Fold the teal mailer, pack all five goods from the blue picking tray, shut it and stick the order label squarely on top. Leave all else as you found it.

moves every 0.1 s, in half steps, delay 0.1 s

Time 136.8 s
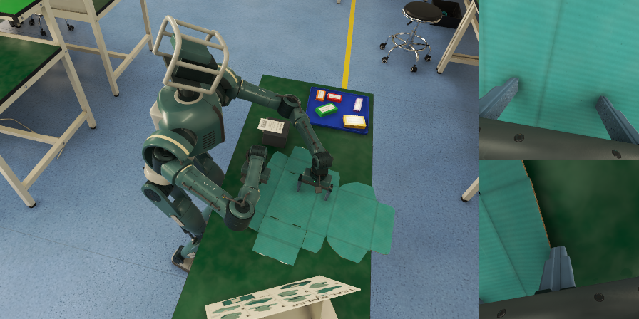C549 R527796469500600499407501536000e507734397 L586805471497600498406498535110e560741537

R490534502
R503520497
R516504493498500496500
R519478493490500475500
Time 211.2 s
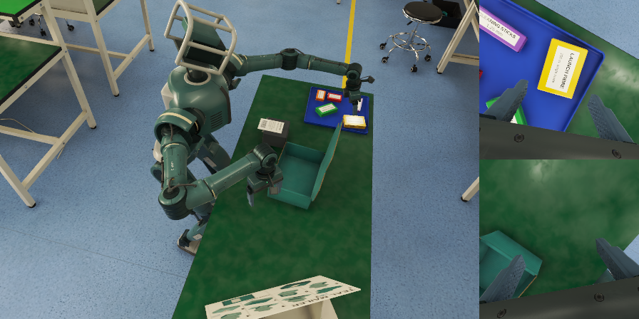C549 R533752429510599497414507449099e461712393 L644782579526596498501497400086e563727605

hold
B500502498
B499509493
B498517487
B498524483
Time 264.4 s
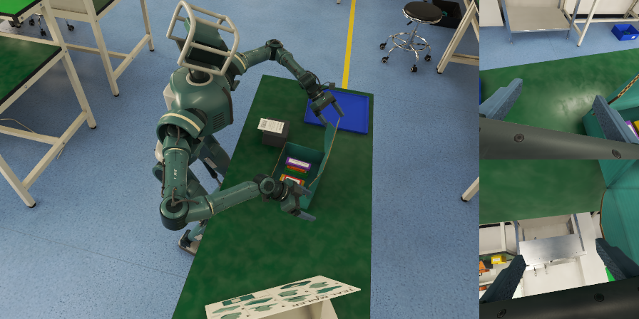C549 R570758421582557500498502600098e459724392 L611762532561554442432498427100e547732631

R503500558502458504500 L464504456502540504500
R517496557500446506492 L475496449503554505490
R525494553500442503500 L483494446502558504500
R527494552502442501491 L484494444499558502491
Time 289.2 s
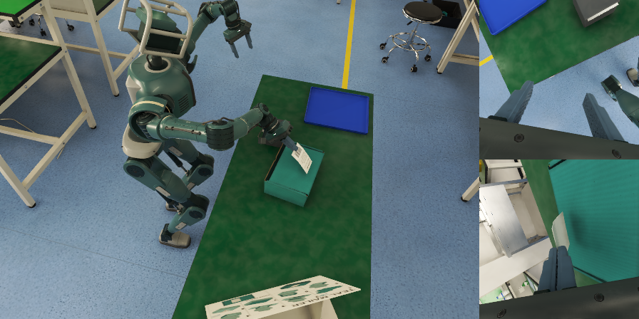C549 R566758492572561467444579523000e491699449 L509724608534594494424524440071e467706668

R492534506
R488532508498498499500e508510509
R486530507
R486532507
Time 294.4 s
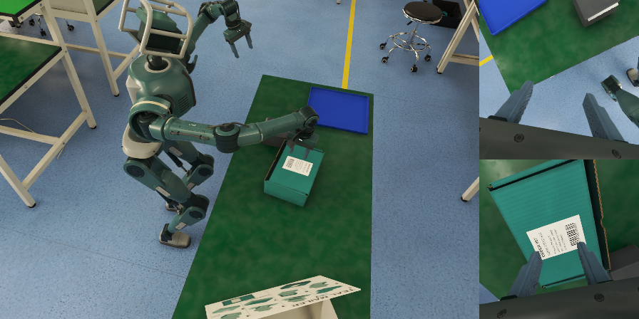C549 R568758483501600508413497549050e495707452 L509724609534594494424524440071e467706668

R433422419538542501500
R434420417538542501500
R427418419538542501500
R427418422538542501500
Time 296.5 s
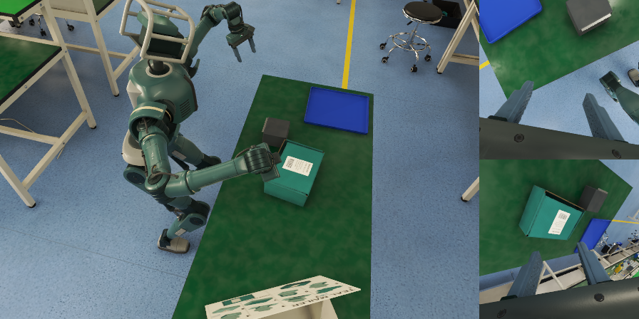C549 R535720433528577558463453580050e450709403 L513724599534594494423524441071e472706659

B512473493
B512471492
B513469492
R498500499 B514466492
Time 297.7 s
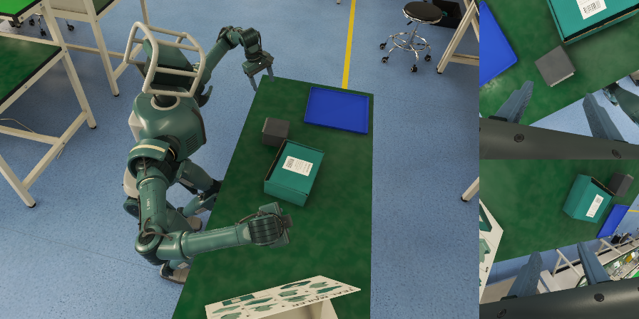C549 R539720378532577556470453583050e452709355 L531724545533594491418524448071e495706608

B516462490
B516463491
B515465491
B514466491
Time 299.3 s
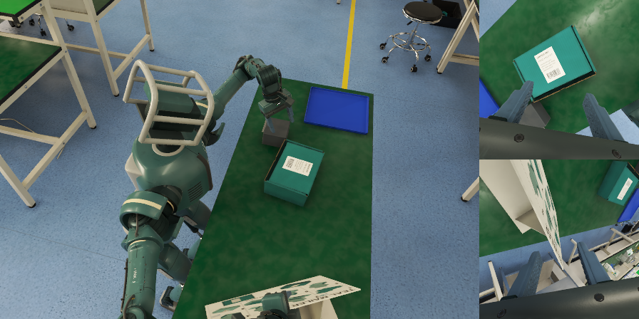C549 R539720320537577553477453585050e451709305 L545724487532594489414524455071e514706554

hold
hold
hold
hold
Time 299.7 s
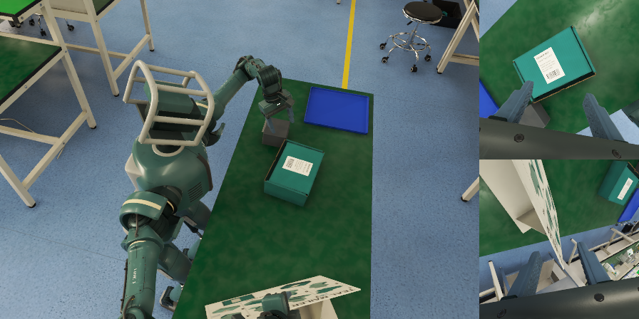C549 R539720320537577553477453585050e451709304 L545724487532594489414524455071e514706553

hold
R500528506
R502556510500498500496
R505566515
R511564520500500500492
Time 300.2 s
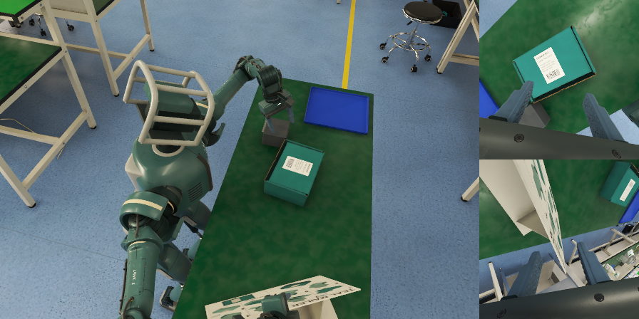C549 R539726321537577553476453585046e449711304 L545724487532594488414524455071e514706553

R518558528
R521550534500500500492
R524546534
R522542530
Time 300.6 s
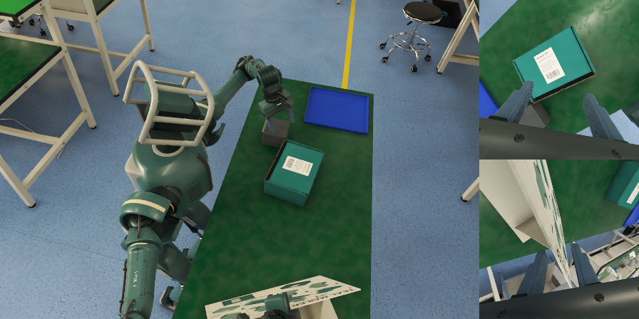C549 R543739327536577553476453585030e449714303 L545724487532594489414524455071e514706553

R513524519
R503508505
R500500500
R500500500500500500470
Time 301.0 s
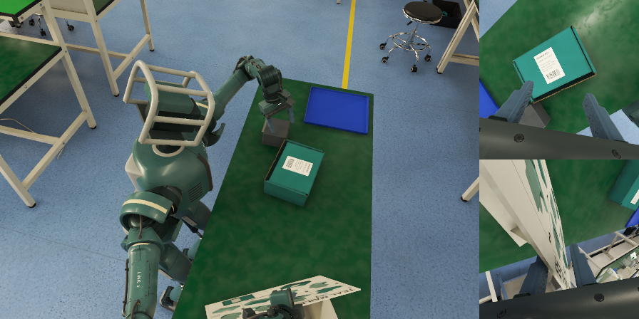C549 R546744331536577553476453585030e451715304 L545724487532594489414524455071e514706553

hold
hold
hold
hold
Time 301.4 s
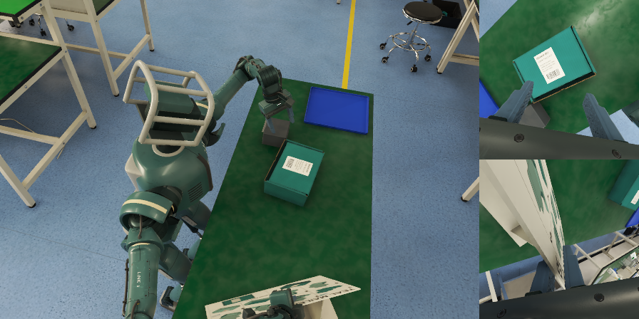C549 R546744331536577553476453585008e451715304 L545724487532594489414524455071e514706553

hold
R500494500
R498476499
R498454499
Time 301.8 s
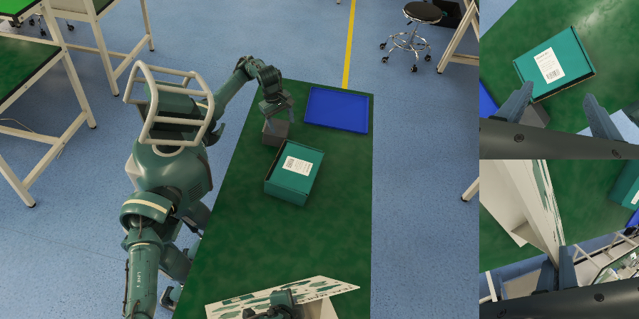C549 R546744331536577553476453585003e451715304 L545724487532594489414524455071e514706553

R500440500
R501436498e512474505
R501434498
R501436498
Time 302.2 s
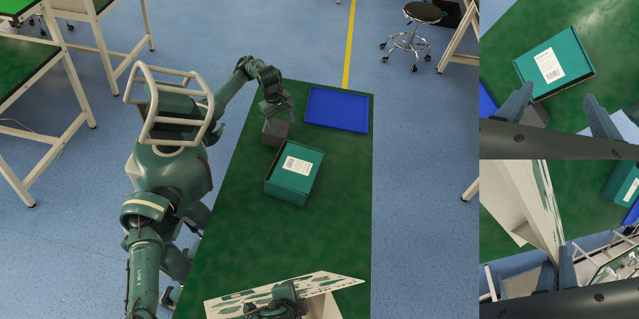C549 R546731330536577553476453585003e453712304 L545724487532594489414524455071e514706553

R500438500
R500444500
R500464500
hold
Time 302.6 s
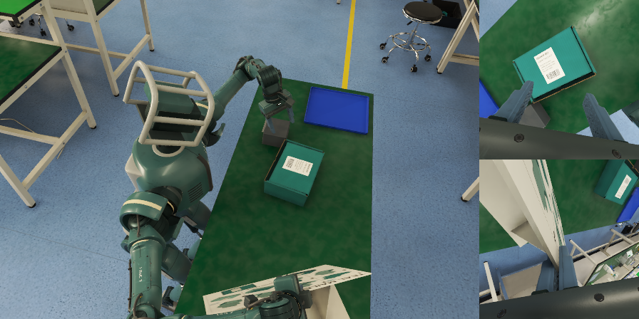C549 R546718330536577553476453585003e457707306 L545724487532594489414524455071e514706553

hold
R500500500503500500500
hold
R497498516502490501500
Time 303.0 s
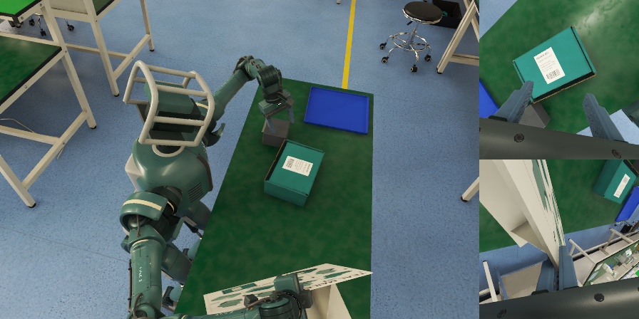C549 R546718330537576553476452585003e457707306 L545724487532594489414524455071e514706553

R489498546502474501500
R483498578500460500500
R477500594500452500500
R476500598502448501500
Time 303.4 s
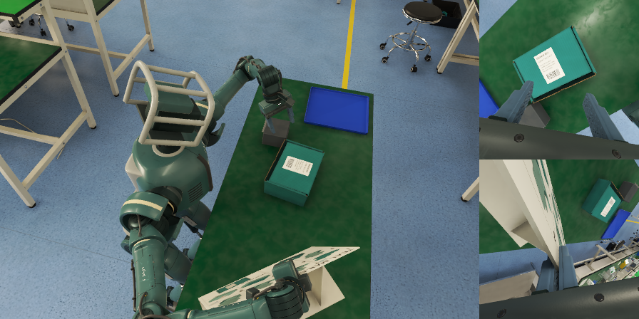C549 R544718343524577560458453577003e460706307 L545724487532594489414524455071e514706553

R478498597502448501500e545486518
R476496595500450500500
R473494596500452500500
R473496596502452501500
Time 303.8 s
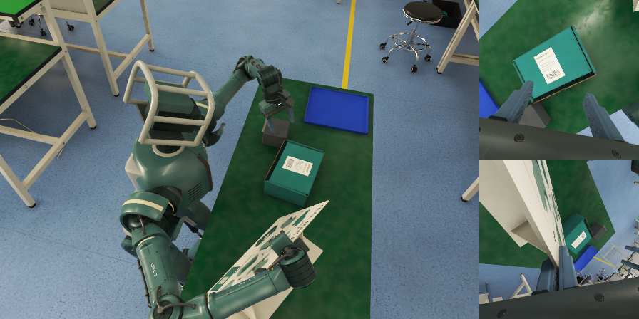C549 R540718365499577564431453555003e470704310 L545724487532594489414524455071e514706553

R473496596502452501500
R473500596500452500500
R473504596500454500500e560488544
R471514592502456501500e556490545
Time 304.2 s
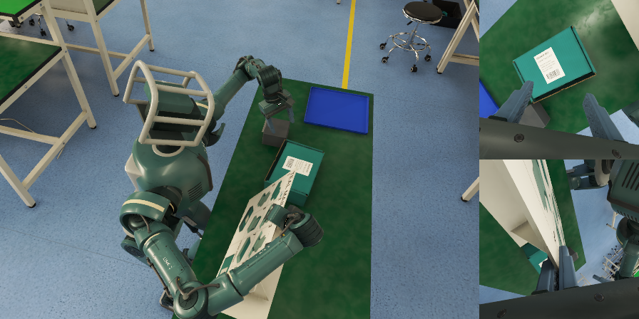C549 R534718387476577559416453526003e483702318 L545724487532594489414524455071e514706553

R471530580502460501500
R477552554500472500500
R490578523500488500500
R500588503
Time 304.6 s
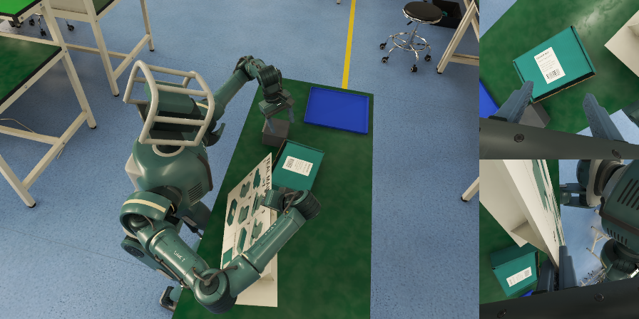C549 R529727402462577552412453504003e493703326 L545724487532594489414524455071e514706553

R503580497500500503500
R501560498
R500538500
R500522500497500500532
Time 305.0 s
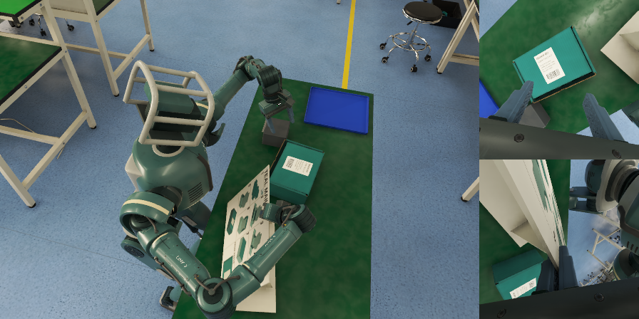C549 R530743402461576552412453503003e494712324 L545724487532594488414524455071e514706553

hold
hold
hold
hold
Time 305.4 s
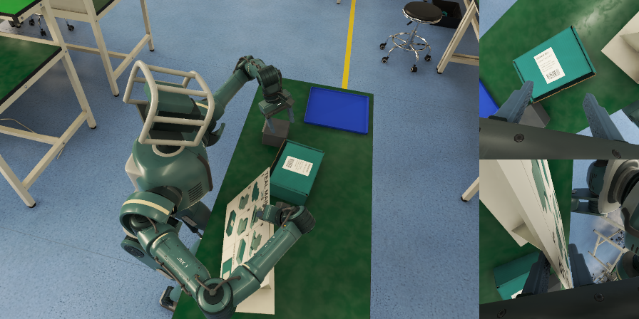C549 R530745402461577551412453504030e494713324 L545724487532594489414524455071e514706553

hold
R506486490500500500503e497486500
R518462473
R527442462500500500504
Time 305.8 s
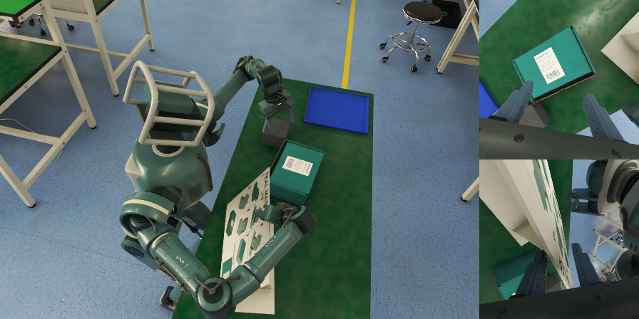C549 R531743401461577551412453504038e494711324 L545724487532594489414524455071e514706553

R530432462
R523446473
R510474488
hold
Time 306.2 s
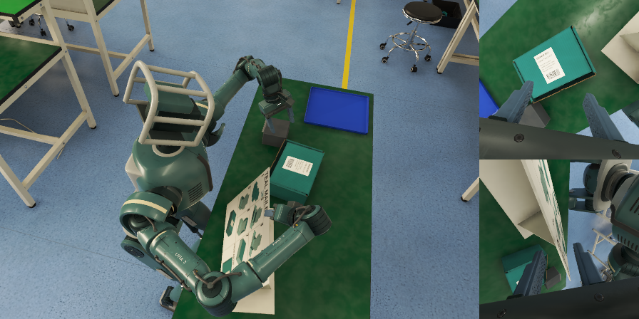C549 R536731394461577551412453504040e494706325 L545724487532594489414524455071e514706553

hold
hold
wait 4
R505486494500500500511e502488501 Le497492503
R510470488500500500522e503480505
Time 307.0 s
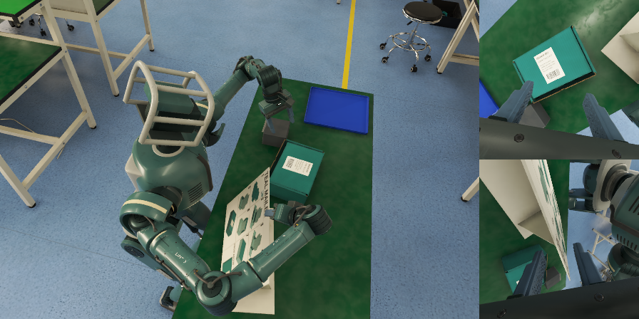C549 R536730394461577551412453504040e494706326 L545724487532594489414524455071e514706553

R513464485
R513466485500500500522
R515464486
R513462488500500500515
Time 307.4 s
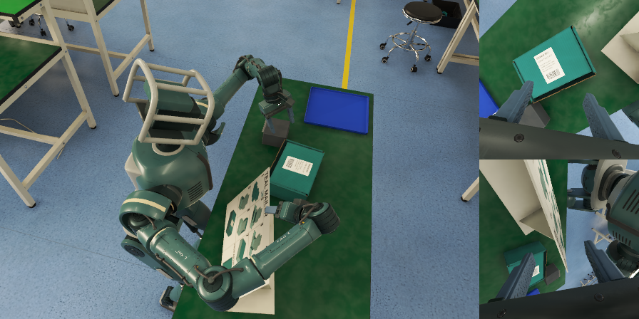C549 R539722390461577551412453503073e495702327 L545724487532594489414524455071e514705554

R510460488
R509464487
R505478491
hold
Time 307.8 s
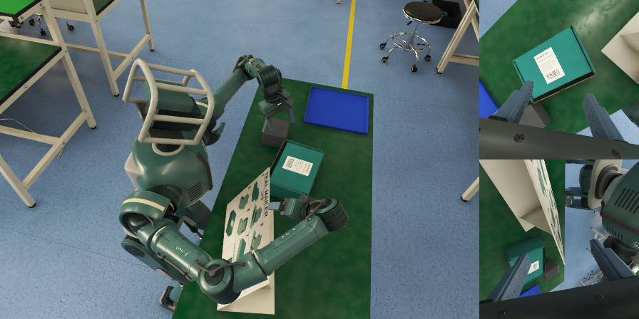C549 R542714388461577551412453504084e496699330 L545724487532594489414524455071e514705553

hold
hold
hold
hold
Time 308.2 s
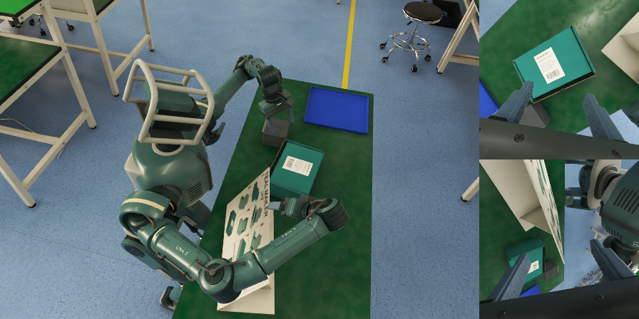C549 R542714388461577551412453503084e497698330 L545724487532594489414524455071e514705553

hold
hold
hold
hold
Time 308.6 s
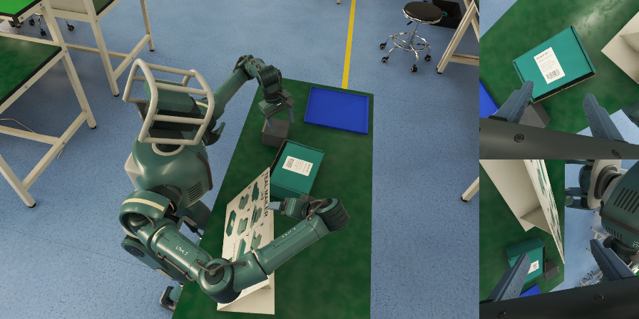C549 R542714388461577551412453503084e497699330 L545724487532594489414524455071e514705553

done
